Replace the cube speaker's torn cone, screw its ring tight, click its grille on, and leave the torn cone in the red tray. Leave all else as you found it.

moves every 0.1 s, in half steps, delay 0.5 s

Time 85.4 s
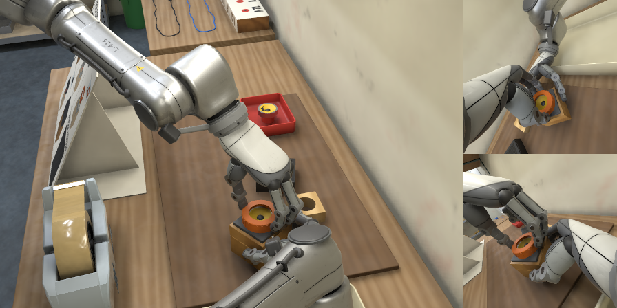C537 R508656397439550562571500570066t512509634i525591636m506592635r489592632e465593292 L505643399501600502429499571050t513484634i526417635m506417635r489456565e418560457

Rt502545489 L499498497500608504500t501476495i498513498m500514497
Rt502545489 L501498498500614504500t502470493i498516498m500517496e592506406
Rt502545489 L501498498503616504500t502467492i498517497m500518495
Rt502545489 L499498497503618504500t502467492
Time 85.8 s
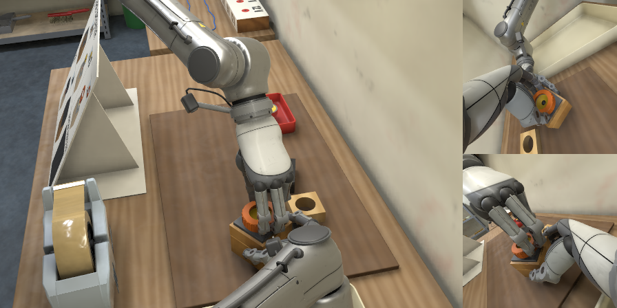C537 R508656397439550562571500570066t512510634i525591636m507592635r490592631e465593292 L505643399501600502482499598051t513483634i526415635m507415635r489454561e435547455

Rt502545489 L499498497503616504500t502468492e574496394
Rt502545489 L499498497504616502500t502468493m500516496
Rt502545489 L499498497504616502500t501469493i498515498
Rt502545489 L499498497504588502500t501471493m501515496
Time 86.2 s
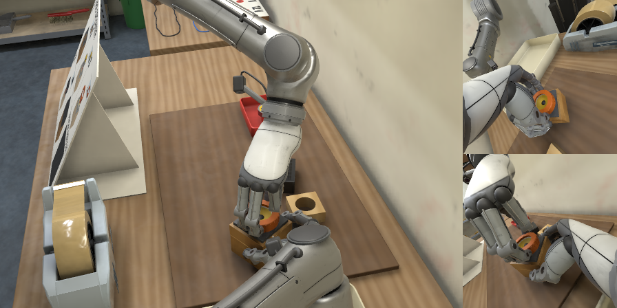C537 R508656397439550562571500570066t512510634i525591636m507592635r490592631e465594292 L505643399501600500557499582050t513483634i526416635m506416635r489454561e451549439

Rt502545489 L499498497504544502500t501472494i498513498m501514497
Rt502545489 Lt501474495m500513497
Rt502545489 Lt500475495i498513498m500513497
Rt503545489 Lt500477495i498512498m500512497
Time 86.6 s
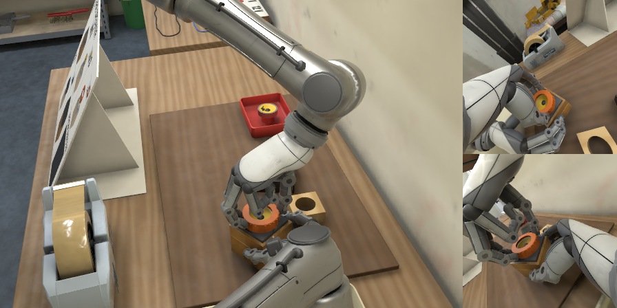C537 R508656397439550562571500570066t512510634i525591636m507592635r490592631e465594292 L505643399500600499599500513050t513483634i526416635m506416635r489454561e461548423

Rt503545489 Lt500489499i499506500m500506499
Rt503545489 Lt500500501i500500501m501500500
Rt503545489 L497498496501496498500t500501500i500499500m500499500
Rt503545489 L497498496501490498500
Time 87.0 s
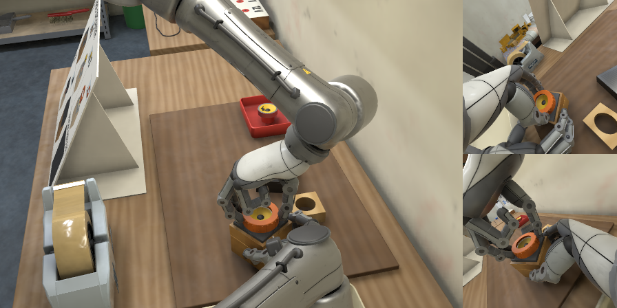C537 R508656397439550562571500570066t512510634i525591636m507592635r490592631e465594292 L506643399499600501600501494051t513483634i526416635m507416635r489454561e463548420

Rt503545489 L498500499500476500500t500500499i500500499m500499500e503500495
Rt503545489 L498498499500458500500t500501500i500499500m500499500
Rt503545489 L498498499500432500500t499505500i500495500m500495500r500500501
Rt503545489 L497498501499406497500t499508500i499491500m500492500r500502505
Rt503545489 L496498503499390497500t499508500i499491500m500491500r500503507e458506568
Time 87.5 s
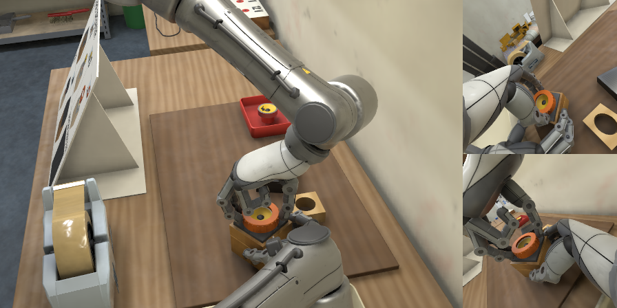C537 R508656397439550562571500570066t512510634i525591636m507592635r490592631e465594292 L506643399500600501600500497055t513485634i526414636m507414636r489454561e462548421

Rt503545489 L496498503499386497500i499496500m500495500r500502507
Rt503545489i497474496 L497498501498384499500t500502500r500501505e429502587
Rt503545489 L497498501497382496500r500500503
Rt503545489 L497498501497386496500e417496585
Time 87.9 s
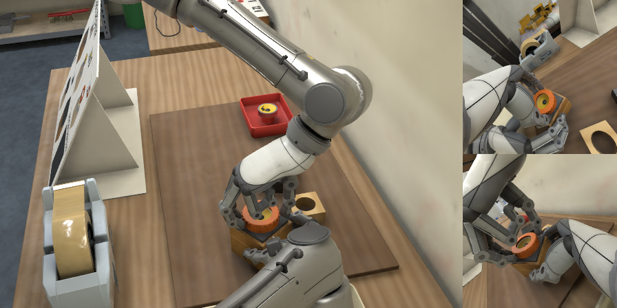C537 R508656397439550562571500570066t512510634i525591636m507592635r490592631e465594292 L506643398500600502591499542065t512490634i526408636m507409636r489454562e459549426

Rt503545489 L496498503499386497500r500500501
Rt503545489r499494500 L497498501499394497500
Rt503545489 L496498498498406495500e432510543
Rt503545489 L495498493498416495500e417550524
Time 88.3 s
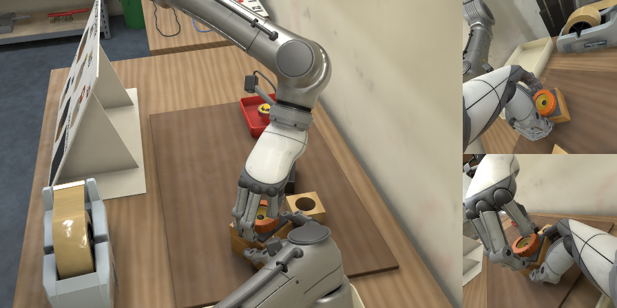C537 R508656397439550562571500570066t512510634i525591636m507592635r490592631e465593292 L506643399499600503531498595074t511494634i525404636m507404636r489457570e446549444

Rt503545489 L494498490498416495500e398596501
Rt503545489 L495498493498412495500
Rt503545489 L497500496501404494500
Rt503545489 L499500497503394495500
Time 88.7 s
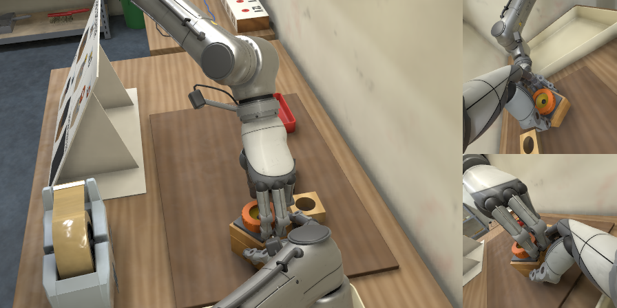C537 R508656397439550562571500571066t512510634i525591636m506592635r489592632e465593292 L506643400498600503457497590074t511494634i525404636m507404636r489457571e432547457

Rt503545489 L501500498503386495500
Rt503545489 L500498500503384495500
Rt503545489 L498500499504382497500e489590361
Rt503545489 L497500496505382498500
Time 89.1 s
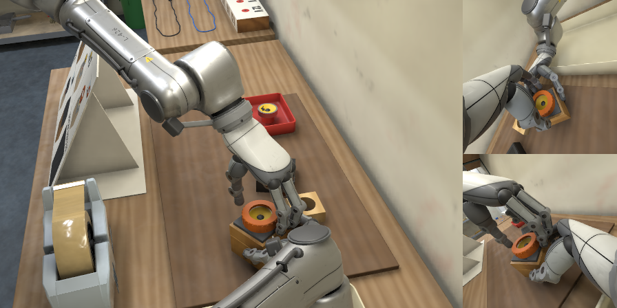C537 R508656397439550562571500570066t512510634i524591636m506592635r489592632e465593292 L505643399498600500412498548074t511494634i525404636m507404636r489457571e411569454

Rt503545489 L499498497507396499500
Rt503545489 L497498496507440499500
Rt502545489 L497498496504478500500
Rt502545489
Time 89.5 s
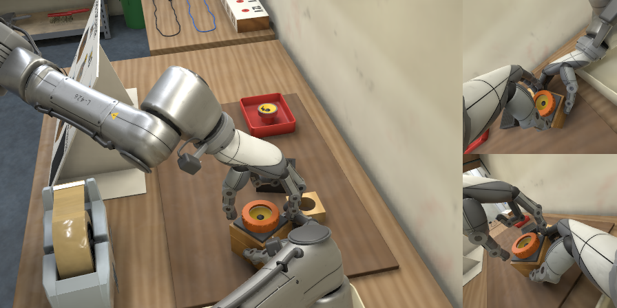C537 R508656397439550562571500570066t512510634i524591636m506592635r489592632e465593292 L505643399499600498405499468074t511494634i525404636m507404636r489457571e401592429

Rt502545489
Rt502545489 Lt500497500i500502500m500502500
Rt502545489 L500498500500502500500t501494500i500505500m500506500
Rt502545489 L500498500500504500500t501491500i500508500m500509500
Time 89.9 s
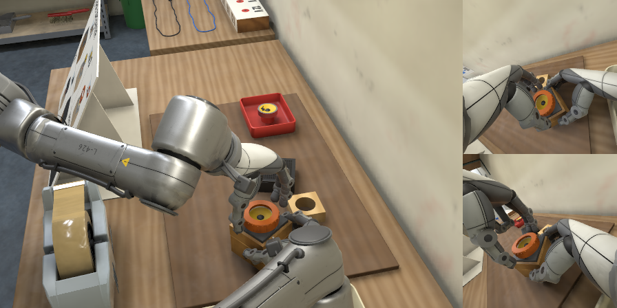C537 R508656397439550562571500571066t512510634i524591636m506592635r489592632e465593293 L506643399500600500431500428074t511494634i525404636m507404636r489457571e405599411

Rt502545489 L498498499500508500500t502490500i500510500m500510500
Rt502545489 L498498499500516500500t502491500i500510500m500505500e498494526
Rt502545489 L498498499500534500500t500502500i500505500m500506500
Rt502545489 L500498500500558500500t500492499i500504499m500506498
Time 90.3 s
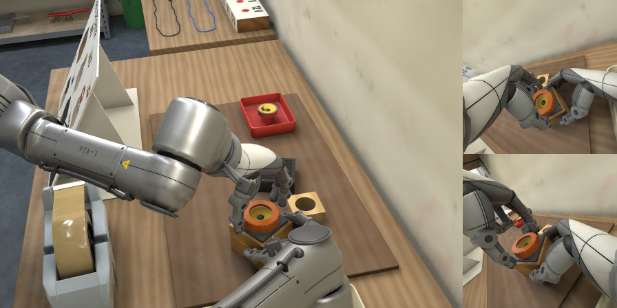C537 R508656397439550562571500571066t512510634i524591636m506592635r489592632e465593292 L505643399500600501431500428069t512492634i525407636m507406636r489457571e405599411

Rt502545489i499474496 L498498499500586500500t502474495i499512498m500512496r500499497e482456603
Rt502545489 L498498499500606500500t504459489i499519496m499518494r500500497
Rt502545489 L498498499497614501500t504458487i498520496m499519494r500500497
Rt502545489 L499498497496616503500t504457487i498522495m499521494r500500497
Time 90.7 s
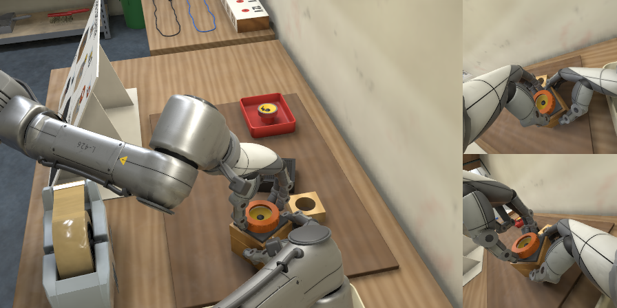C537 R508656397439550562571500570066t512510634i524591636m506592635r489592632e465593292 L506643399500600501422500437054t513485634i525415636m507415636r489457571e404598416

Rt502545489 L499498497496618503500t504459488i498521496m500520494r500500497e575362620
Rt502545489 L499498497495612502500t503462489i499520496m500518495r500499497
Rt502545489m500487498 L498498499495598502500t503466491i499516497m500515496r500499497
Rt502545489 L497498501496582503500t502472494i499513498m500512497r500499497
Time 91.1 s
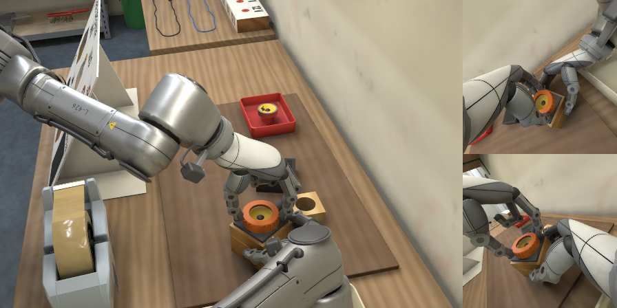C537 R508656397439550562571500570066t512510634i525591636m506592635r489592632e465593292 L506643399500600502400500502050t513483634i526416635m506417635r489457568e402586439

Rt502545489 L498498504500576504500t501477496i499510499m500510498r500499497e603406493
Rt502545489 L499498502501578503500t501480497i499509499m500509499
Rt502545489 L498498499499582502500t501482497r500499498
Rt502545489r500493499 L498498499498590504500t501481497i498512499m500511498r500499499
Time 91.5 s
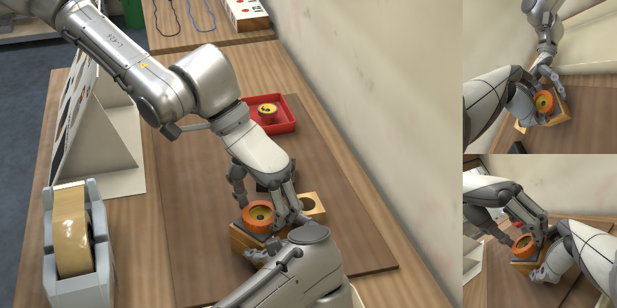C537 R508656397439550561571500570066t512509634i525591636m507592635r489592632e465593292 L506643399501600502431499572050t513484634i526417635m506417635r489455564e420557458

Rt502545489 L498500499500604504500t501475495i498514498m500513497
Rt502545489 L499500497503612504500t502471494i498517497m500515496
Rt502545489 L499500497503616504500t502470493m500516496
Rt502545489 L499498497503616504500t502470493e588500393
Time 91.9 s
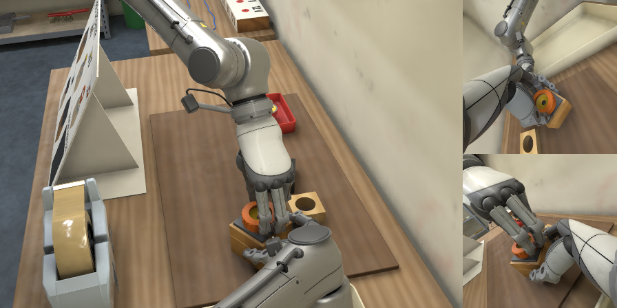C537 R508656397439550562571500570066t512510634i525591636m507592636r489592632e465593292 L506643399501600501480499598051t513483634i526415635m506416635r489454561e436546455

Rt502545489 L499498497503618504500t502470493
Rt502545489 L499498497504618502500t502470493m500515496
Rt502545489 L498498499504616502500t502471493e546494420
Rt502545489 L498498499504596502500t501471494i499516498
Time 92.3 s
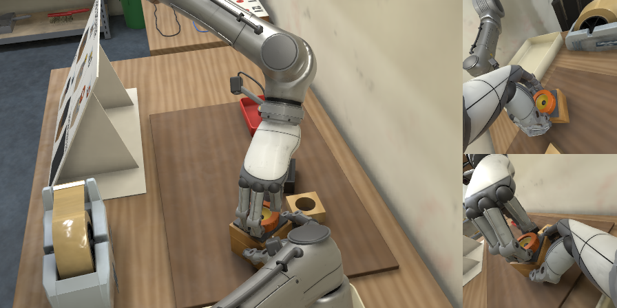C537 R508656397439550562571500570066t512510634i525591636m507592636r489592631e465593292 L506643399501600500554499584050t513483634i525416635m507416635r489454560e450549440

Rt502545489 L500498500504554502500t501472494i499515498m500514497
Rt502545489 Lt501473494
Rt502545489 L498498499503502499500t501474495i498514498m500513497
Rt502545489 Lt501475495
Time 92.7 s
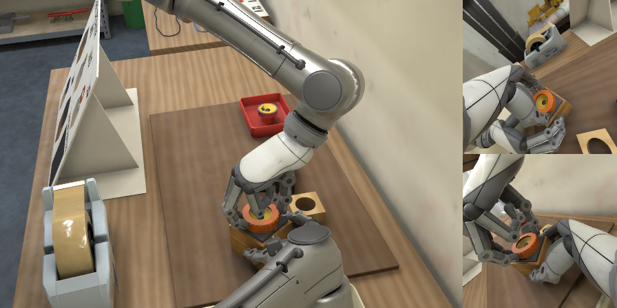C537 R508656397439550562571500570066t512510634i525591636m507592636r489592631e465593292 L505643399500600499599500517050t513483634i525416635m507416635r489454560e461548423

Rt502545489 Lt501476495
Rt502545489 Lt500486498i499508499m500507498
Rt502545489 Lt500499500i500501500m500501500
Rt502545489 L498498499500496500500t500501500i500499500m500499500
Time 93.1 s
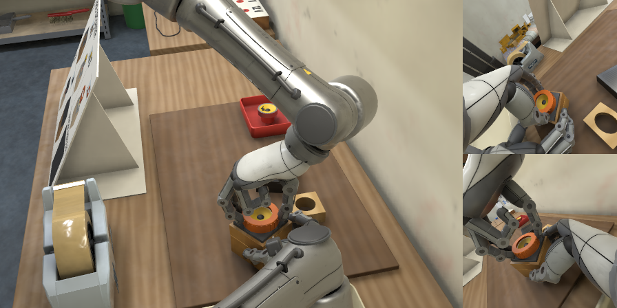C537 R508656397439550562571500570066t512510634i525591636m507592636r489592631e465593292 L506643399500600500600500493051t513483634i526416636m507416636r489454560e463547420

Rt502545489 L498498499500492500500
Rt502545489r501493500 L498500499500480500500t500501500i500499500
Rt502545489 L498500499501462498500m500499500
Rt502545489 L498498499501438498500t499504500i500496500m500496500
Rt502545489 L498498499499410497500t499507500i500493500m500492500r500502505e477506540
Rt502545489 L497498501499392497500t499508500i500491500m500491500r500503507
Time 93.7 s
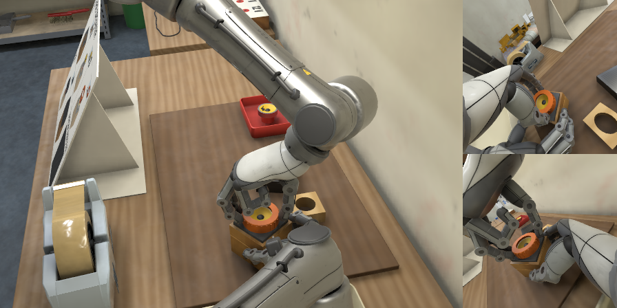C537 R508656397439550562571500570066t512510634i525591636m507592636r489592631e465593292 L506643399500600501600500495054t513485634i526414636m507414636r489454560e463547420

Rt502545489 L495498502498386499500i500495500m500494500r500503507e447506580
Rt502545489 L496498503498384499500m500498500r500501506
Rt502545489i497474496 L497498501497382496500e422502592
Rt503545489 L497498501497384496500
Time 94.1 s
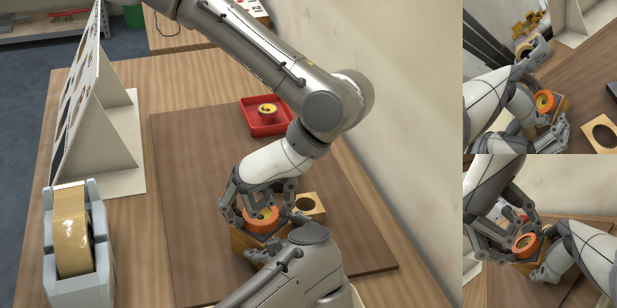C537 R508656397439550562571500570066t512510634i526591636m507592636r490592631e465593292 L506643399500600502596500529060t512487634i526411636m507411636r489454560e460548425

Rt503545489 L497498501497388496500
Rt503545489 L497498501499392497500e433484564
Rt503545489 L496498498497406496500r500500501e441492548
Rt503545489 L497496494498416495500e428532530
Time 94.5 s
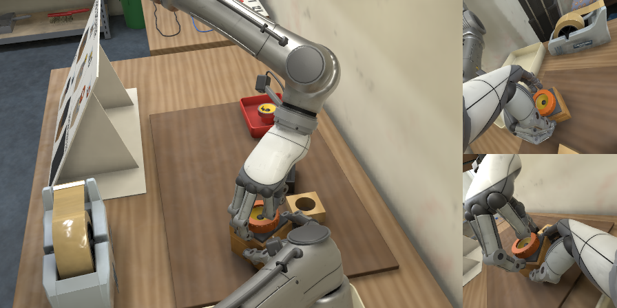C537 R508656397439550562571500570066t512510634i525591636m507592636r490592631e465593292 L506643399499600502544498590073t511494634i526404636m507404636r489457570e447549443

Rt503545489r500494500 L494498490498418495500
Rt503545489 L494498490498414495500
Rt503545489 L496500495500408496500
Rt503545489 L499500497502400496500
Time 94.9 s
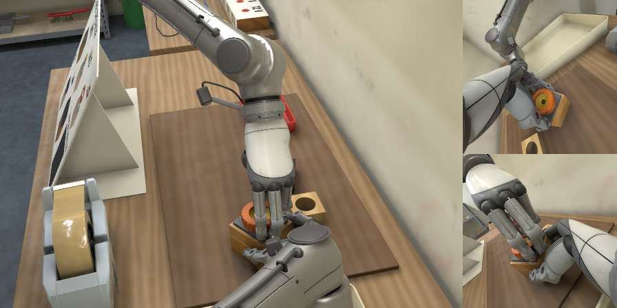C537 R508656397439550562571500570066t512510634i525591636m507592636r490592631e465593292 L506643400498600503467497594074t511494634i526404636m507404636r489457571e433546457

R497500496t503545489 L501500498503390495500
Rt503545489 L499498497503384495500
Rt503545489 L498498499505380496500
Rt503545489 L499498497505382498500
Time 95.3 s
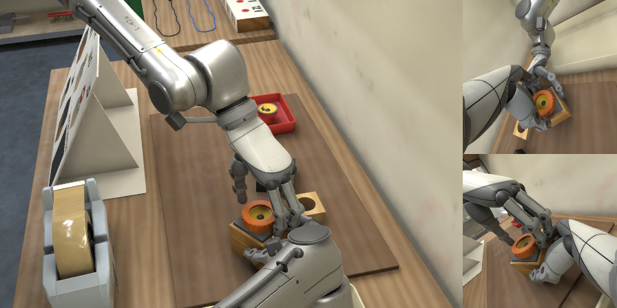C537 R508656397439550561571500570066t512510634i525591636m507592636r490592632e465593292 L505643399498600501419498559074t511494634i526404636m507404636r489457572e413566455

Rt503545489 L497500496505388498500e530556360
Rt503545489 L497500494505424498500
Rt503545489 L497498496
Rt503545489
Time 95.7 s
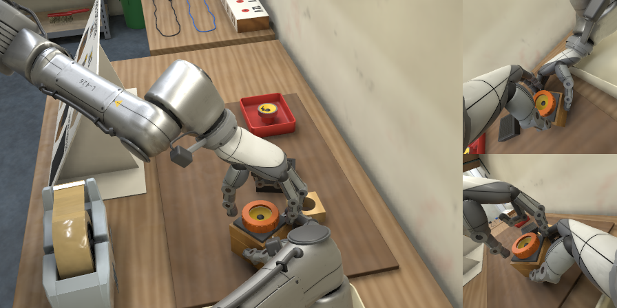C537 R508656397439550562571500570066t512510634i525591636m507592636r490592632e465593292 L506643399499600499401499485074t511494634i526404636m507404636r489457572e401591432

Rt503545489 L497498501502500501500
Rt503545489 Lt500499500m500501500
Rt503545489 L499498497t501495500i500503500m500505500
Rt503545489 L500498496t501492500i500507499m500508499
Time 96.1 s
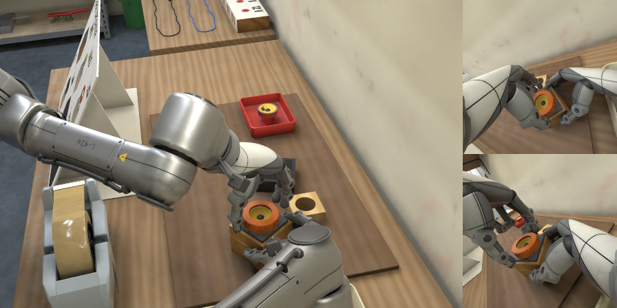C537 R508656397439550562571500570066t512510634i525591636m507592636r489592632e465593292 L506643399500600500430500428074t511494634i526404636m507404636r489457572e404599412

Rt503545489 L499498497500504500500t502490500i500509499m500510499
Rt503545489 L498498499500512500500t502490500i500510500m500510500
Rt503545489 L498498499500528500500t501497500i500505500m500505500
Rt503545489 L498498499500548500500t500503500i500501500m500499500
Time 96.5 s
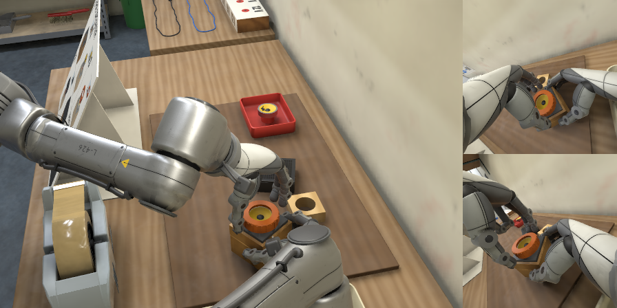C537 R508656397439550562571500570066t512510634i525591636m507592636r489592632e465593292 L505643399500600500431500428073t511494634i526404636m507405636r489457572e405598412

Rt503545489 L498498499499578502500t501487498i499506499m500506498r500500499e484464595
Rt503545489r500493500 L498498499499602502500t502470494i499514498m500514496r500500497
Rt503545489 L498498499497614501500t504457488i498521496m499521494e507416637
Rt503545489 L498498499496616500500t504459488r500500497
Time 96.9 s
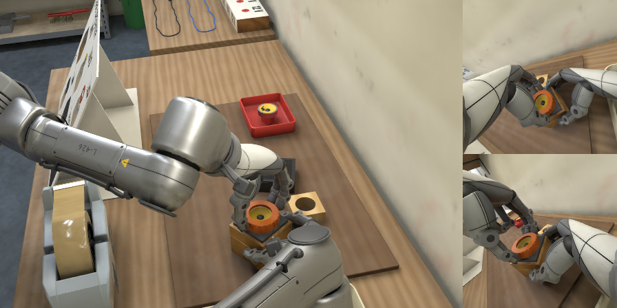C537 R508656397439550562571500570066t512510634i525591636m507592636r489592632e465593292 L506643399500600501426500432054t513485634i526415635m507415636r489457572e404598415

Rt503545489 L499498497495616502500t504457487i498522496m500521494r500500497
Rt503545489 L499498497496614503500t504460488i498520496m500520494r500500497
Rt503545489 L500498500496602503500t503463490i498518497m500518495r500499497
Rt503545489 L499498502496588503500t502468493i498514498m500514497r500499497
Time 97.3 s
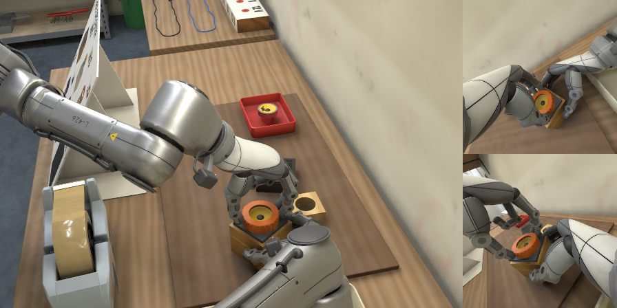C537 R508656397439550562571500570066t512510634i525591636m507592636r489592632e465593292 L505643399499600502401499485051t513483634i526416635m507416635r489457569e402587437

Rt503545489 L500498504496578503500t502474495i498511499m501511498r500499497
Rt503545489 L501498503499578502500t501478496i498510498m501510498r500499497
Rt503545489 L500498500499580502500t501482497i498509498m501509498e561494462
Rt503545489 L501498498498586504500t500483497r500499498
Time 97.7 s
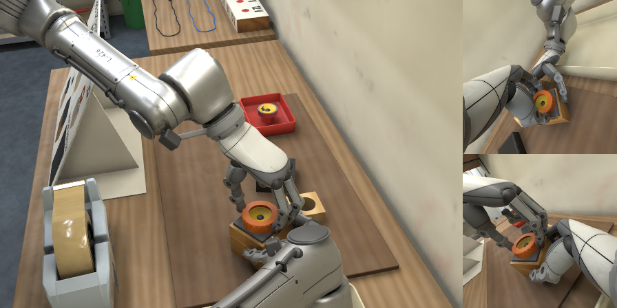C537 R508656397439550561571500570066t512510634i525591636m507592636r489592632e465593292 L505643399500600502422498562050t513484634i526418635m506417635r489457566e418560457

Rt503545489 L501498498500598504500t501478496i498513498m500512497r500498499
Rt503545489i499474496 L499498497501612503500t502472494i498516498m500515496
Rt503545489 L500498496501616503500t502468492i498518497m500517495
Rt503545489 L500498496501616503500t502467492i498518497e588498393
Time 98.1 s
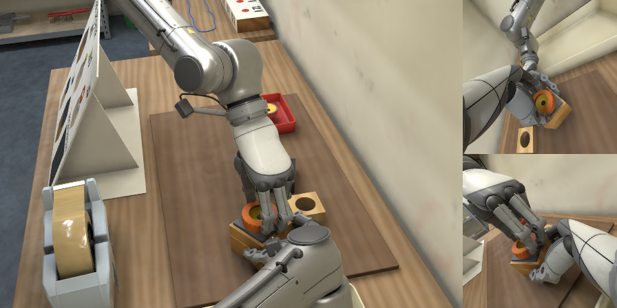C537 R508656397439550562571500570066t512510634i524591636m507592636r489592632e465593292 L505643399501600501468499595051t513483634i526416635m507416635r489455562e435546456

Rt503545489r499494499 L499498497504618502500t502467492
Rt503545489 L499498497504618502500t502467492
Rt503545489 L499498497504616502500t502469493i497516497m499516496e552496414
Rt503545489r500493500 L499498497504606502500t502470493m499515496
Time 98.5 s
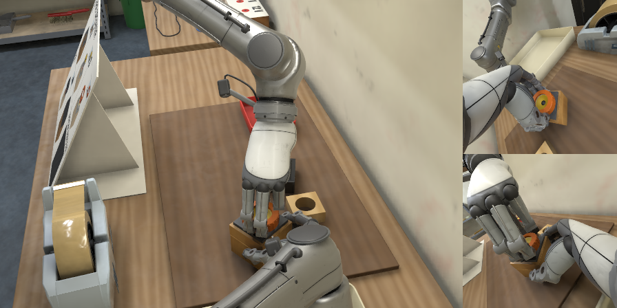C537 R508656397439550562571500570066t512510634i525591636m507592636r489592632e465593292 L505643399501600500539500592051t513483634i526416635m507416635r489453560e448550441

Rt503545489 L499498497504566502500t501472494i498515498m500514497
Rt503545489 L499498497502526501500t501473494i498514498
Rt503545489 Lt501474495
Rt503545489 Lt501475495m500514497
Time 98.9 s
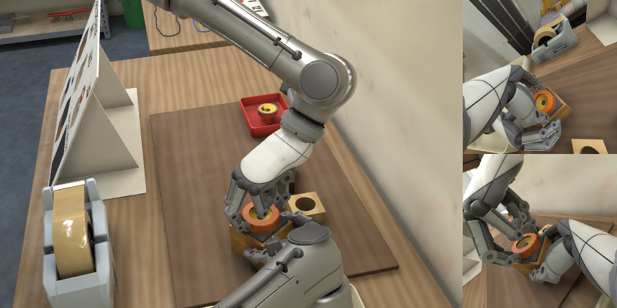C537 R508656397439550562571500570066t512510634i525591636m507592636r489592631e465593292 L505643399500600499594500533050t513483634i527416635m507416635r489453561e461548424

Rt503545489 Lt500482497i499510499m500510498
Rt503545489 L499498497t500495500i500503500m500503500
Rt503545489 L499498497500498500500t500501500i500499500m500499500
Rt503545489 L499498497500492500500
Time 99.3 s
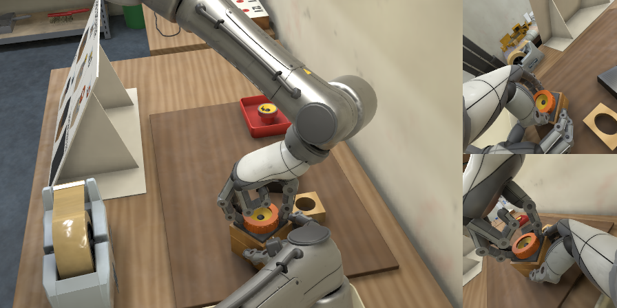C537 R508656397439550562571500570066t512510634i525591636m507592636r489592632e465593292 L506643399500600500600500494051t513483634i526416635m507416635r489453561e463548420

Rt503545489 L496498498500484500500t500501500i499500500
Rt503545489 L496498498501468498500t500501500i499500500m500500499
Rt503545489 L498498499501446498500t500503500i500497500m500497500
Rt503545489 L498498499501418498500t499507500i500493500m500493500r500502503e484504530
